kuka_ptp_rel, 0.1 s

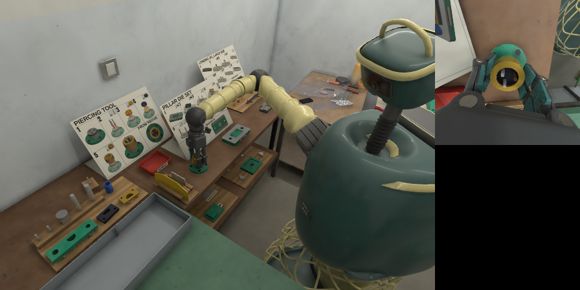R joints 142 89 39 131 92 90 -157, 497 -451 60, 0 0 -100, -32 95 0, 54. Torso joints 530. Base. Camera 605 436 866, -17 -76 -63, -98 22 0

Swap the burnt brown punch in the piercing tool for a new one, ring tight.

GRIP(74.3)
